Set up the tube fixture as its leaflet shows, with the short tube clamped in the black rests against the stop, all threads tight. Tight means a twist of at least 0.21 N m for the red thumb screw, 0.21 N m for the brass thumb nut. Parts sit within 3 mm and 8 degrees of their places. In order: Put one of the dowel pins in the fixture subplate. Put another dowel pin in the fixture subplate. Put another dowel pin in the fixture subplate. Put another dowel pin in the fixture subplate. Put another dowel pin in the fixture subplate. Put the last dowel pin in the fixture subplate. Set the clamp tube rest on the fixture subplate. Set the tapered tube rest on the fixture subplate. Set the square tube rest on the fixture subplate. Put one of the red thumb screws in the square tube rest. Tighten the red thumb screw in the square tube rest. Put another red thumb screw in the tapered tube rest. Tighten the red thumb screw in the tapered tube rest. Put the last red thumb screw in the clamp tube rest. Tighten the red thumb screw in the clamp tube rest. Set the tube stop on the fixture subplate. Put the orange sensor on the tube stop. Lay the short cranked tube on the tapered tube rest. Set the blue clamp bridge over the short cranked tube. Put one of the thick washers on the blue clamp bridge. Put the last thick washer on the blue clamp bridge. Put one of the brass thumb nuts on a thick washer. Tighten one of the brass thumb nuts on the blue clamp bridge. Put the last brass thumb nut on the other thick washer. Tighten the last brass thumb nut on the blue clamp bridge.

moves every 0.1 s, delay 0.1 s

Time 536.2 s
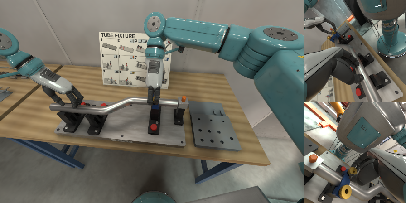C549 R504577327501600501479501402019t512532623i521567625m503565625e564531317 L421582325483599501402483503031t515476625i524431626m506431625e377534265

R500500502500512501500t508524490 Li501496500
R500500502500512501500
R500500502500511500500
R499500502501511500500t510524490i499481493 Li500496501
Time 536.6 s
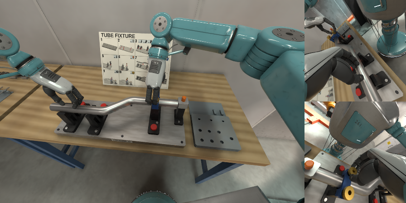C549 R504577327501600500464501407019t511532623i522567625m503565625e568531316 L421582325483599501402483503030t515476625i524430625m507431625e377534265

R499500502501512500500
R499500502500512501500
R499500502500512501500e511496498
R499500502500508500500
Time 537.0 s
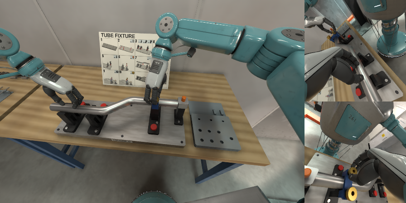C549 R504578327501600500449501414018t514532623i523565625m503566625e573531316 L421582325483598501402483503030t515476625i524431625m507431625e377534265

R499500502500504500500
Li500496501
hold
Rt508521492i497485495m501490496 Lm499499501
Rt503509498i499494499m500496499
Rt500499500i500501500m500501500
Rt500499500
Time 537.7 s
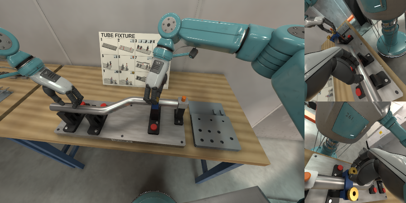C549 R504577327501600500445501416020t514531623i523566625m504567626e575530315 L421582325483598501402483503030t515476625i524431625m506431625e377534265

R499499503t500501500i500499500m500499500 L499503501t500501499i500495501m500497500
R500491501t500501500i500499500m500499500 L498496501500498500500t500507500i500489501m501490500
R501479499t500498500i500501500m500502500 L498487500500494500500t500510500i499484500m501486500
R509469493t501489500i499508499m500508499 L497482497500489499500m501491500
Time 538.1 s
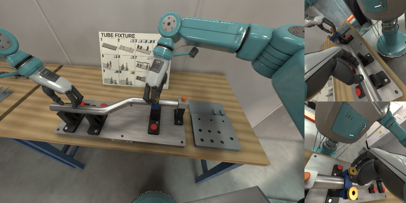C549 R504576327501600500445501417022t514531623i524568625m503568626e575529315 L421581324483599500402483502036t515477624i524427626m506428625e377533264

R519466486t501484501i498513500m500512499 L494483493500485498500i500498499m500498500
R526466481i498510500e527483489 L492486491500482498500i501504500
R528469479i499504500m501505500e529484487 L491488491501481498500
R525478481i499500500e526490488 L491489490501481498500i500503500
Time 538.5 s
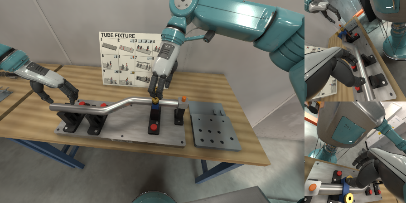C549 R512560321501600501445501417048t514516624i522579625m503579625e586521310 L418574322486599497404485478052t515486624i524419625m506420625e372531256

R521489485 L490490490500482498500
R513496491t501499500 L490490490500482498500
L490491490501482498500
R500500499 L490491489502482498500
